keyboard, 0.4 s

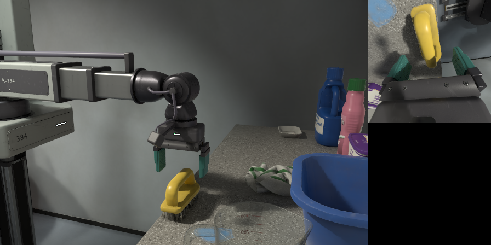R -5 282 707, 0 100 0, -94 0 34, 94. Base. Camera 381, 0 24 97, 100 0 0

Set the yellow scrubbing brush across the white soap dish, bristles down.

> f33
